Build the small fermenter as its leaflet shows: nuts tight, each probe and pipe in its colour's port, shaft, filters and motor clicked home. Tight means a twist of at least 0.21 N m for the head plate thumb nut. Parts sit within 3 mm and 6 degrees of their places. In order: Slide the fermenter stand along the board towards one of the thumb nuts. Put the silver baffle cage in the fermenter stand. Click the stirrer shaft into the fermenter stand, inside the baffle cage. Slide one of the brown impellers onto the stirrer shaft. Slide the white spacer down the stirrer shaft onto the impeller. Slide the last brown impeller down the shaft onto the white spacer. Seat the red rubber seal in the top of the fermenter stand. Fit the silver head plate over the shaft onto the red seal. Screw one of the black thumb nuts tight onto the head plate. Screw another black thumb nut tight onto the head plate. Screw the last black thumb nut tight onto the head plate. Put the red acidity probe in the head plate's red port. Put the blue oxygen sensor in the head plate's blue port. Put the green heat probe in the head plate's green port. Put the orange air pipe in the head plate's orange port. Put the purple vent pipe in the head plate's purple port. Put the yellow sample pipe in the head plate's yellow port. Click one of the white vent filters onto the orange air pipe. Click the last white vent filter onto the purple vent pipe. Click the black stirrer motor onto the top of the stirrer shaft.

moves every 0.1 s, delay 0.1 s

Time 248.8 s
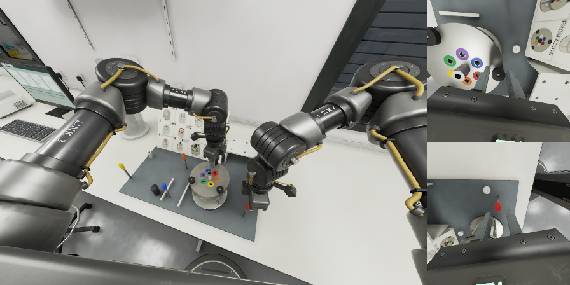C546 R534630299500600500494500400032e585536319 L502633344500600500536500593036e447540332

L500499500500445500500e500499500
L500500499500446500500e501501500
L500500500500446500500e500499500
L500500500500445500500e500501500
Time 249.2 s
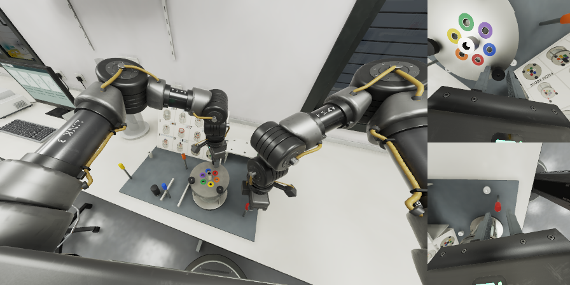C546 R534630299500600500494500400032e585536319 L502633344500600500458500591036e447540332

L500499500500445500500
L500500500500449500500
L500500500500467500500
L500501500500488500500
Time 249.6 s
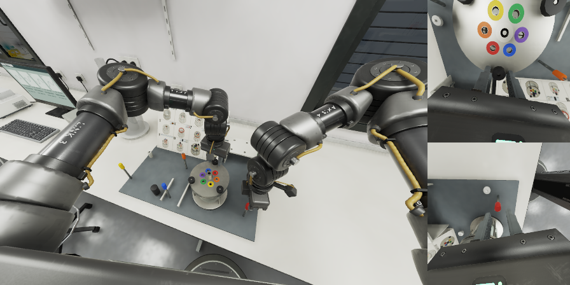C546 R534630299500600500494500400032e585536319 L502633344500600500407500537036e447543333

hold
L500500499500500500464
hold
hold
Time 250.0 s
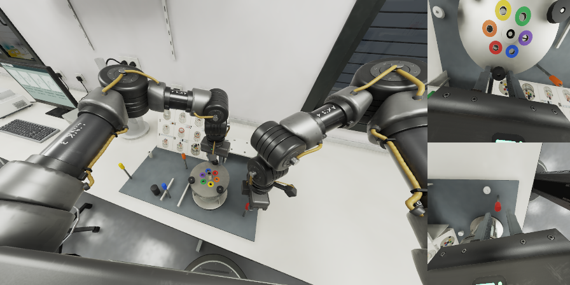C546 R534630299500600500494500400032e585536319 L502633344500600500405500532035e446544333

hold
hold
hold
L500500500500523500500e501492499
L500500500500545500500
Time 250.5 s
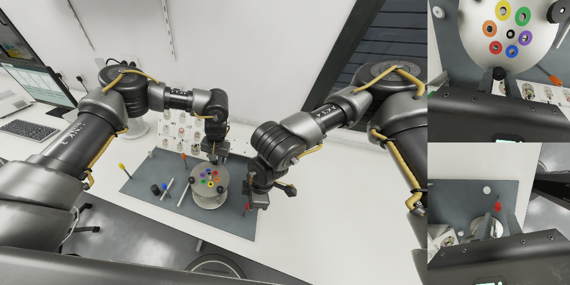C546 R534630299500600500494500400032e585536319 L502633344500600500407500536026e446544333

L499500500500554500500
L499500500500555500500e502488498
L499500500500555500500
L499500500500555500500e505486497
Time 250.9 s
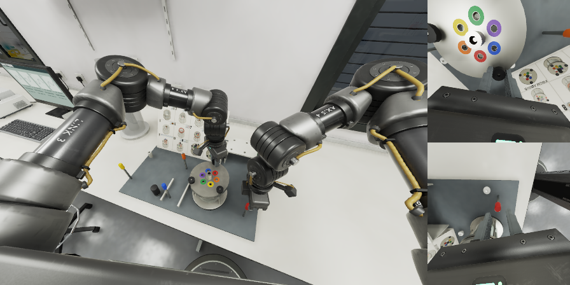C546 R534630299500600500494500400032e585536319 L502633344500600500460500592026e447539332

L499500500500555500500
L499500500500555500500
L499500500500555501500e507487496
L499500501500555501500
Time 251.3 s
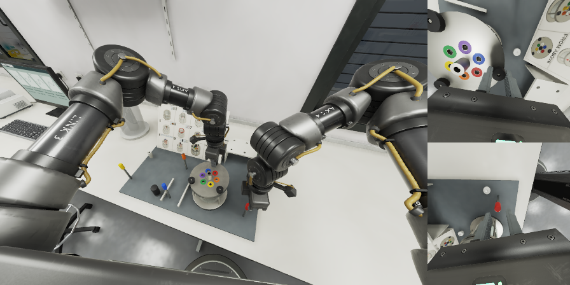C546 R534631299500600500494500400032e585536319 L502634344501600500539500592026e449534331

L499500501500554500500e509487495
L499500501500554500500
L499500501500555500500
L499500501501555500500e504495498
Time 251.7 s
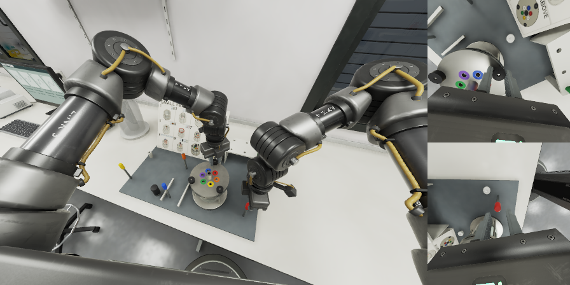C546 R534630299500600500494500400032e585536319 L502634344500600499594500535026e452529329

L499500501501554500500e500500500
L499500501501555500500e500500500
L499500501500555500500e500500500
L499500501500555500500e500500500
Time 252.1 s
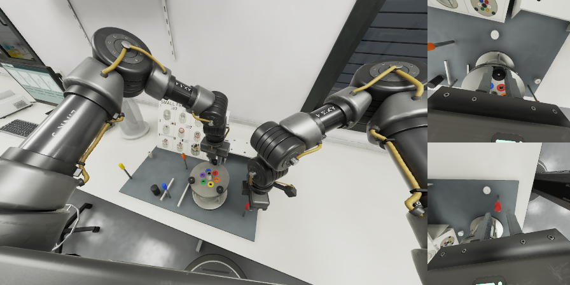C546 R534631299500600500494500400032e585536319 L502634344500600500590500456026e453527329

L499500501500555500500e499500500
L499499501500554500500e501498499
L500499500500555500500e499500500
L500499500500555500500
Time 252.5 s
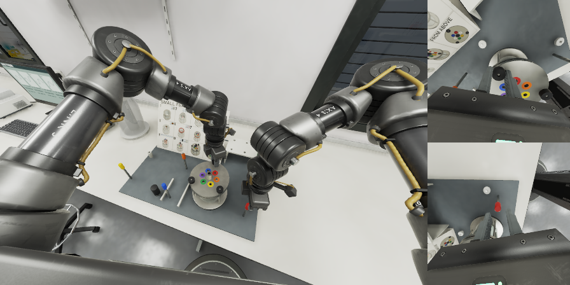C546 R534630299500600500494500400032e585536319 L502633344500600500530500405026e454527328

L500499500500555500500e500500500
L500499500500555500500e499499500
L500499500500554500500e498501501
L500499500500555500500
